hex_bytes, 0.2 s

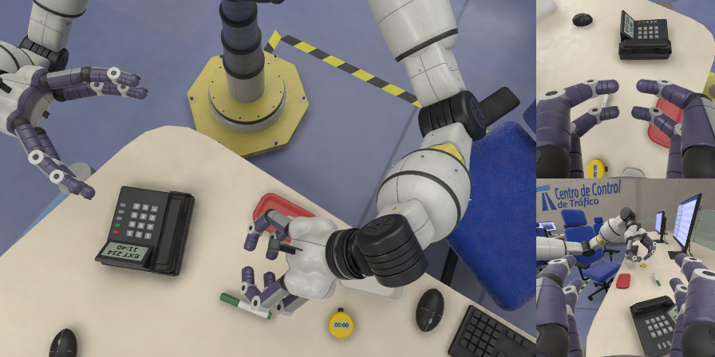R -323 720 304, 92 7 -38, -38 5 -92, 202, tips 29 -117 235, 29 116 235, -29 116 235, -29 -116 235. L -28 860 64, -64 77 0, 11 10 99, 31, tips 29 32 213, 29 -25 208, -29 -25 208, -29 25 208. Camera 1031, 0 96 29, 100 0 0

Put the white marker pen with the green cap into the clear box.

8008008018008008000008008008008008008008008008008008008008D86929B771574F8A0D5C8008008008007F47FE8007F47FE80080C7FE
